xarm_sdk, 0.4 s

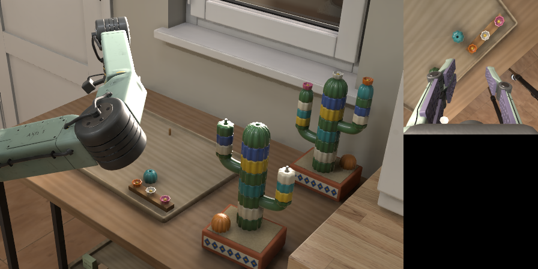R 593 -72 174, 5 -7 -100, -74 -68 1, 49. Base. Camera -208 -955 860, 67 54 -50, 64 -77 3
arm.set_servo_cartesian([592.9, -72.3, 174.2, 179.4, -4.6, -47.5])
arm.set_gripper_position(344)
base.move(0.0, 0.0, 0.0)

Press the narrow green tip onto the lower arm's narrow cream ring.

arm.set_servo_cartesian([622.2, 9.4, 119.5, 180.0, -1.5, -49.4])
